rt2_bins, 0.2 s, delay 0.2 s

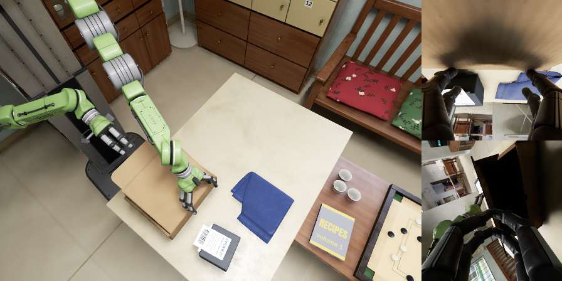R 427 -1 224, 87 9 -48, -48 24 -84, 0, tips 18 -4 146, 18 6 147, -18 6 146, -18 -4 146. L 723 83 101, 43 4 -90, -10 99 0, 115, tips 18 65 147, 18 -66 146, -18 -64 147, -18 64 147. Base. Camera 960 -91 995, -36 36 -86, 73 68 -2

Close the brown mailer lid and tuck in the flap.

0 129 128 128 110 126 137 255 128 128 128 128 128 128 128 128 128 128 128 128 128 128 128 128 128 128 53 128 128 128 128 129 128 128 128 128 128 128 128 128 128 128
